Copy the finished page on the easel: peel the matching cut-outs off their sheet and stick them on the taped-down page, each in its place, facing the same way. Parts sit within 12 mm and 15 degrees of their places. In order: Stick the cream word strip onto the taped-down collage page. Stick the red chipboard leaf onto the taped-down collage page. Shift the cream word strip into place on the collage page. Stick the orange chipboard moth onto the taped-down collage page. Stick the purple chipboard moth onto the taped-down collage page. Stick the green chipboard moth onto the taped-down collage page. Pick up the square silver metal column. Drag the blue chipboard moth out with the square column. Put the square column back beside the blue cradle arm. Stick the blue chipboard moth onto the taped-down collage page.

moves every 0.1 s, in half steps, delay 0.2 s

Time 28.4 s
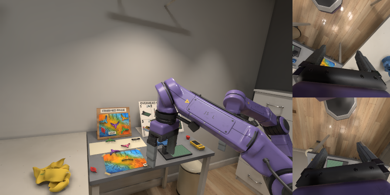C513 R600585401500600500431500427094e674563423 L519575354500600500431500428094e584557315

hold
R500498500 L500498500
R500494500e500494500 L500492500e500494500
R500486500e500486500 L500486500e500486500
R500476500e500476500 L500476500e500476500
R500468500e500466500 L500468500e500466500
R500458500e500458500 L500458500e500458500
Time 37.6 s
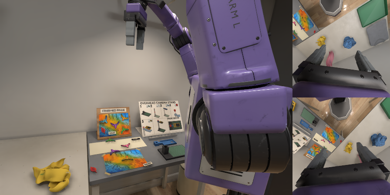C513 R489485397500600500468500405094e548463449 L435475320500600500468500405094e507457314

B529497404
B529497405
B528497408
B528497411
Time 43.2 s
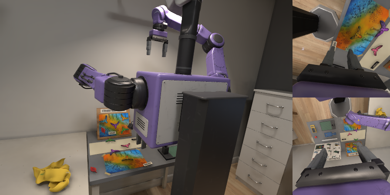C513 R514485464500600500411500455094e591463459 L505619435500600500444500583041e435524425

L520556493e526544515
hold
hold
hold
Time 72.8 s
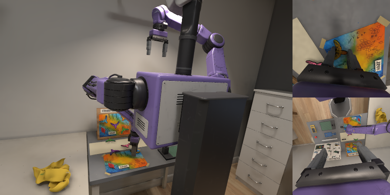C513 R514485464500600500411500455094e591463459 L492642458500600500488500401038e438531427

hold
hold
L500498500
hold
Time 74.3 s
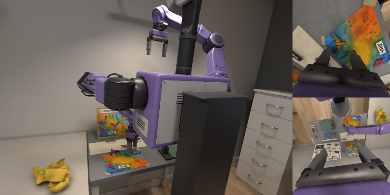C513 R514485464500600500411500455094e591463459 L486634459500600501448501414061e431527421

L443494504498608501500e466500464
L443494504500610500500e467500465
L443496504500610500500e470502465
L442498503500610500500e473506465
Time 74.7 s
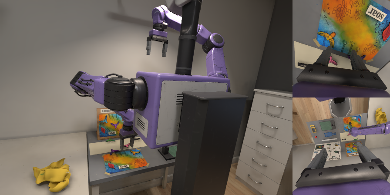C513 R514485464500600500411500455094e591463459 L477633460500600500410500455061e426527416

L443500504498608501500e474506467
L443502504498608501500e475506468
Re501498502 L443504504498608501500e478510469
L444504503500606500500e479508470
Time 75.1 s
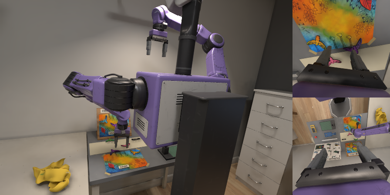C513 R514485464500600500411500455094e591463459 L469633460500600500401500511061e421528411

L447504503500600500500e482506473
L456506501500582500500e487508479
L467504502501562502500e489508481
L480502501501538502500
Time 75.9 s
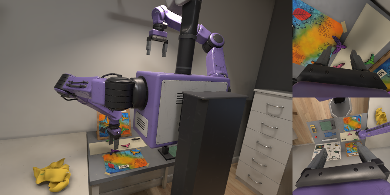C513 R514485464500600500410500455094e591463460 L457634461500600501436499577061e418530405

hold
L500516497
L500532497
L500548497
L500550497
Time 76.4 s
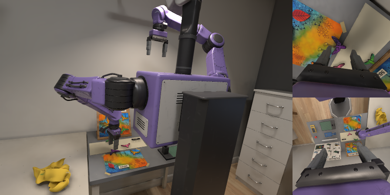C513 R514485464500600500411500455094e591463460 L457635461500600501436499577061e418530405

L502538499
hold
hold
L500504500500500500469
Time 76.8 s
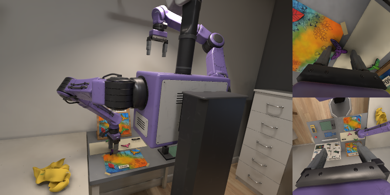C513 R514485464500600500411500455094e591463460 L457642461500600500436499577061e419534407

hold
hold
hold
hold
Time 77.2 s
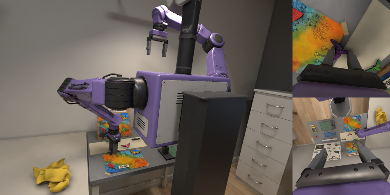C513 R514485464500600500411500455094e591463460 L457642460500600500436499577040e419534407

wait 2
L499482498500502500500
L500464497500506500500e491482489
L508454493500528500500e488476486
L515458487500554500500e488484484
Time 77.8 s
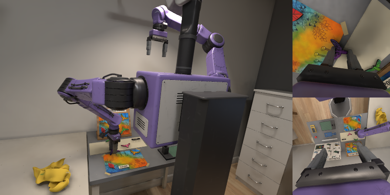C513 R514485464500600500411500455094e591463460 L457641461500600500437499577039e419533407

L522470483498578501500e491492487
L524480479498594501500e494496490
L526490478498602501500
L527492476500606500500
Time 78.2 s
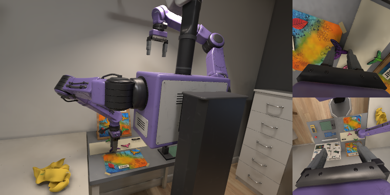C513 R514485464500600500411500455094e591463459 L459635459500600501460499592039e417531405

L527494476500606500500
L527494476500606500500e499498498
L527496476500606500500e500502500
L528498478497606500500e499504498
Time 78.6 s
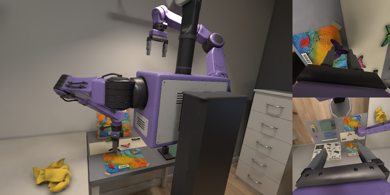C513 R514485464500600500411500455094e591463460 L463634455499600501514499599039e417530404

L527498476497606500500e501504502
L527498476500606500500e500502500
L527500476500606500500e500502500
L527500476500606500500e503504503
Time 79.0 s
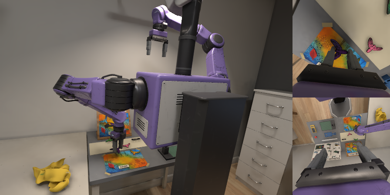C513 R514485464500600500411500455094e591463459 L467633452500600500564500577039e417530404

L527500476500606500500e503504503
L527502476500606500500e503504503
L527504476500606500500e505506506
L527504476500606500500e507506508
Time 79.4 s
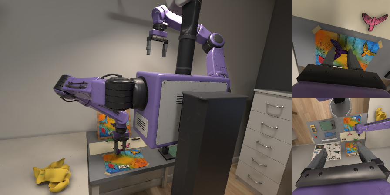C513 R514485464500600500411500455094e591463459 L471634448500600500595500531039e417531405

L527506476500606500500e505502509
L527506476500606500500e505502509
L529506475500608500500e508502512
L527506476498606501500e509504513
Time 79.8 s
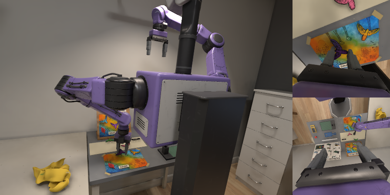C513 R514485464500600500411500455094e591463460 L475634445500600501597500476039e418531406

L527508476498604501500e512504516
L524508479498596501500e509504513
L520506483499580498500e506500510
L515504487499560498500e507504508
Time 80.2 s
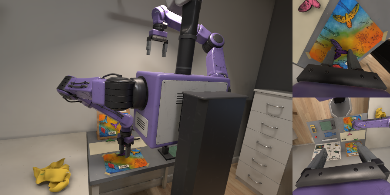C513 R514485464500600500411500455094e591463460 L479635441499600500569501428039e420532408

L509502492499536498500
L506500495500518500500
hold
L502500499
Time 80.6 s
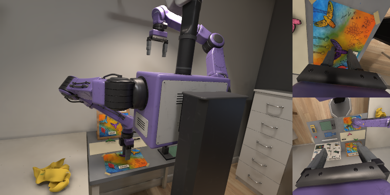C513 R514485464500600500411500455094e591463459 L482636439500600500543500410039e420532409

hold
hold
L500514500
L500526500
L500534500
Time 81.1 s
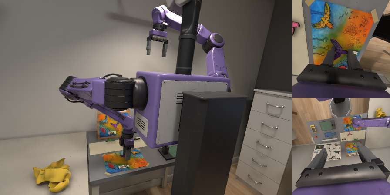C513 R514485464500600500411500455094e591463459 L482636439500600500542500409039e420532409

L498530501
L500524500
L500518500
L500514500
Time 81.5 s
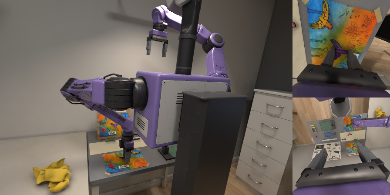C513 R514485464500600500411500455094e591463459 L482641439500600500542500409039e422535410

hold
hold
hold
L499502498
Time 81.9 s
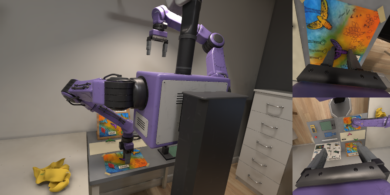C513 R514485464500600500411500455094e591463459 L482642439500600500542500409039e422536411

L499500498500500500514
L499498498500500500511
hold
hold
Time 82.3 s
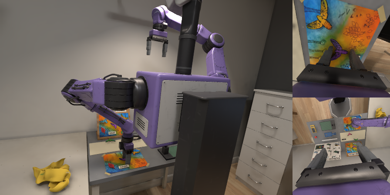C513 R514485464500600500411500455094e591463459 L482642439500600500542500409053e422536410

hold
L500500500500500500507
hold
hold
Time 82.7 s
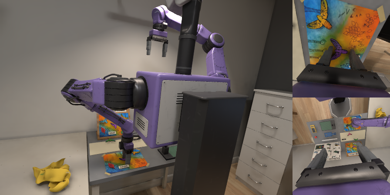C513 R514485464500600500411500455094e591463459 L482642439500600500542500409050e422536410

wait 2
L501478502500498500500e493492492
L497460508502494499485
L480448535506474489500
L461452568513454478500
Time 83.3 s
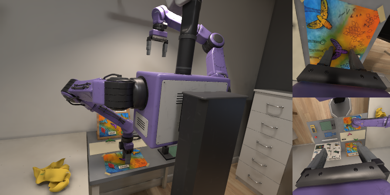C513 R514485464500600500411500455094e591463460 L482641439500600500542500409050e421535410

L442462598522434470500e459490432
L431472618529422467500e462504429
L423480628533418468500e468518433
L420484630538416470500
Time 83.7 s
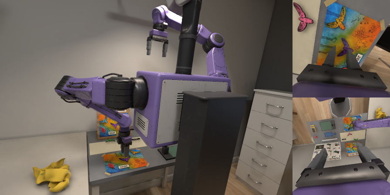C513 R514485464500600500411500455094e591463460 L476634449509599508562501422035e416532401

L416486632541414475500
L413490631545414479500e494536471
L410492631547414483500e503550485
L409496630549414489500e510564494
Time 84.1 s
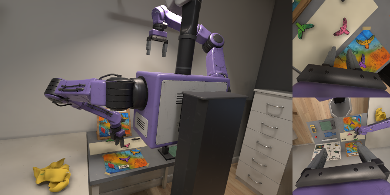C513 R514485464500600500411500455094e591463459 L464631469515593532590501456035e413535394

L409500627549416495500e520574504
L412502619545420500500e529580515
L426502598539434503500
L442502574530448504500
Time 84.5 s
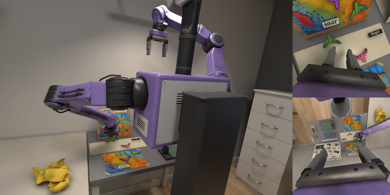C513 R514485464500600500411500455094e591463459 L450631488500582557600501500035e415545395

L466500546521468503500
L483500523
hold
hold
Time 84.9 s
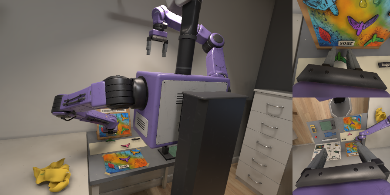C513 R514485465500600500411500455094e591463459 L441631499482573566596500526035e418551397

hold
hold
L500518500498498501500
L502536499
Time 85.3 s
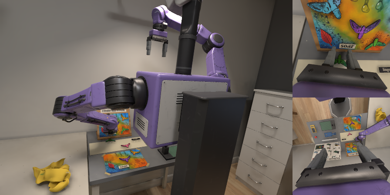C513 R514485464500600500411500455094e591463459 L441631500481572567596500528035e419552397

L502550499
L502554499
L502540499
hold
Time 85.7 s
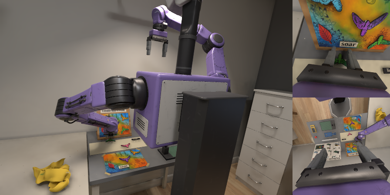C513 R514485464500600500411500455094e591463459 L441637500480572566596500529035e421555399

hold
L500502500500500500472
hold
hold
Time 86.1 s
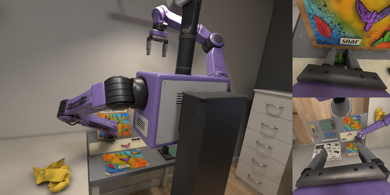C513 R514485464500600500411500455094e591463459 L441640500480572566596500529035e422556399

hold
hold
hold
L500480500e494496490
L505464493
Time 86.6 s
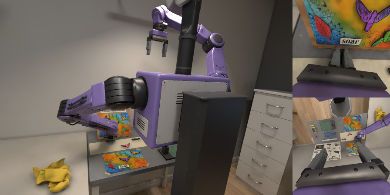C513 R514485464500600500411500455094e591463459 L441640500480572566596500529013e422556399

L529452469500492500500
L558454439500486500500
L587464411500478500500e494520466
L604476391500474500500e504536468
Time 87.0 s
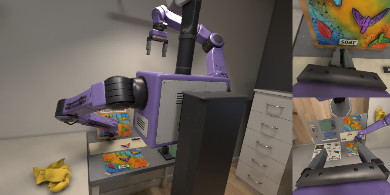C513 R514485464500600500411500455094e591463460 L444635497478572566595500531013e420555397

L613486380500472500500e516552473
L618492376501470502500e528562481
L619496375501470502500e542574485
L622500375501468502500e556584486
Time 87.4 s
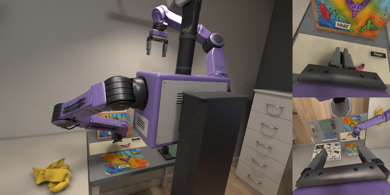C513 R514485464500600500411500455094e591463459 L460632480470572562590500543013e421561392

L621504374500468500500e567590489
L621508374500468500500e577586497
L618512376500470500500e581580501
L610514386501474502500
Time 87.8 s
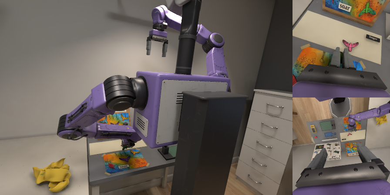C513 R514485464500600500411500455094e591463459 L478632461460572557582500558013e429573390

L593512406501478502500
L570510428501484502500
L544506456500490500500
L523504478500494500500
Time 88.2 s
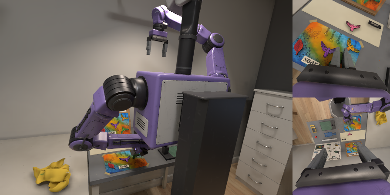C513 R514485464500600500411500455094e591463459 L493634445453572551574500567013e441584388

hold
hold
hold
hold
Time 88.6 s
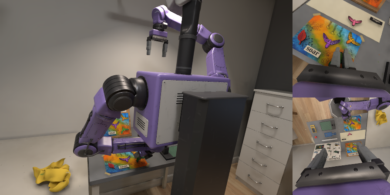C513 R514485464500600500411500455094e591463459 L496635443452572550572500569013e444586387

L500514497
L499526496500502500500
L497532497e494490521
L496530498e493488525
L499522498e496490522
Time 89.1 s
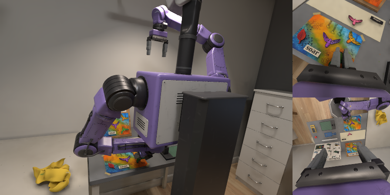C513 R514485464500600500411500455094e591463460 L496637442452572550572500569013e444586387

L499518498
hold
hold
L500504500
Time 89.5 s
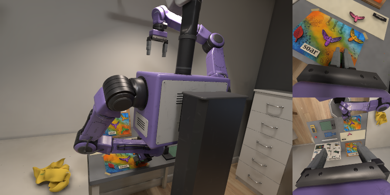C513 R514485464500600500411500455094e591463459 L496640442452572551573500569013e443585390

L500502500499500498515
L500502500499500498512
hold
hold
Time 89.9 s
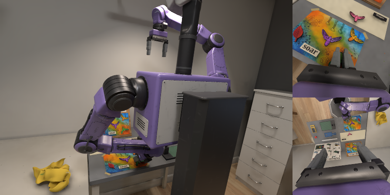C513 R514485464500600500411500455094e591463460 L496640442452572550573500569023e443585390

hold
hold
hold
hold
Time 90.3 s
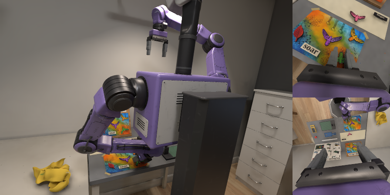C513 R514485464500600500411500455094e591463459 L496640442452572550573500569024e443585390

hold
L500480503
L498460504496502498506
L493440514485508489500
L488432523472514477500e448458511
L484430533460520466500e432438516
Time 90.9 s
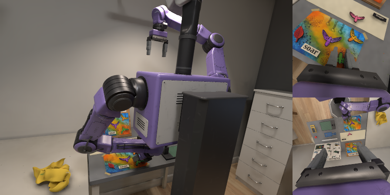C513 R514485465500600500411500455094e591463459 L496637442453573550573500568030e442584390

L482432537452522460500e431430518
L480430538446524459500e436428521
L482430537443526459500e446432523
L483428536443526462500e460438527
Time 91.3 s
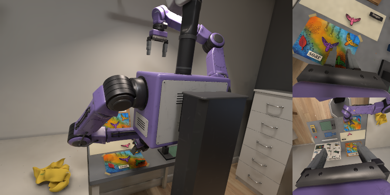C513 R514485464500600500411500455094e591463460 L493627447470588537579501561030e432574393

L484432533446524465500e471446531
L485440529455520470500
L489454520465516478500
L493470514477510486500
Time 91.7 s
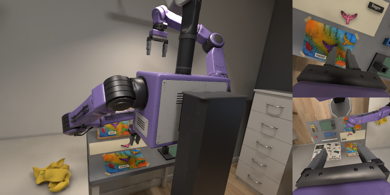C513 R514485464500600500411500455094e591463460 L490617452491599512587502550030e426566397

hold
hold
hold
hold
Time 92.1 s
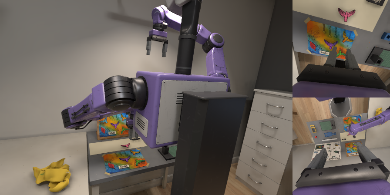C513 R514485464500600500411500455094e591463459 L489612454500600500590500545030e426563400

hold
B501500499
B505500490
B514500474
B525499455
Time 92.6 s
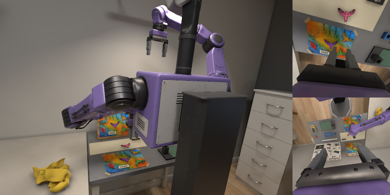C513 R514485464500600500410500455094e591463460 L489612454500600500590500544030e426563401

L501502507 B533498440
R502504514 B537498432
B538498432
B536498438
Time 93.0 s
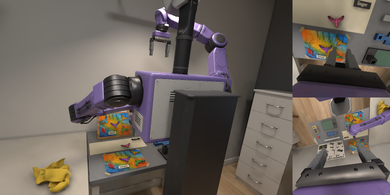C513 R521485477500600500405500468094e598463462 L495612470500600500595500532030e426563429

B529499447
B519499464
B509500485
R496498493 L498498494 B506500507
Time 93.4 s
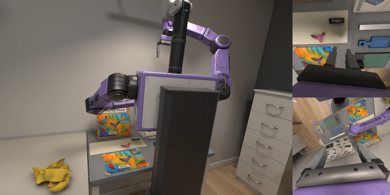C513 R533485492500600500401500484094e606463464 L506612490500600499599501516030e430563458

B510500528
B517500546
R492502509 L495502504 B523501561
L495504507 B526501569
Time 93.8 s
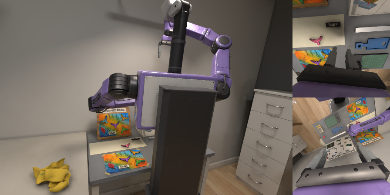C513 R530485494500600500402500481094e601463472 L504612491499600500598501519030e426563456

B526501569
B523501561
B518501549
B512500531
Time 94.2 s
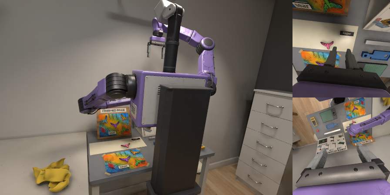C513 R510485504500600500407500463094e585463493 L485612495500600499593500537030e416562444

L504498499
R508500501 L506498500500500500500
L506498500
hold
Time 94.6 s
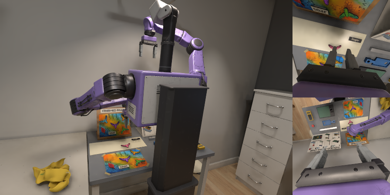C513 R501485505500600500410500456094e579463499 L477612494500600499590500544030e414563440

hold
hold
hold
hold
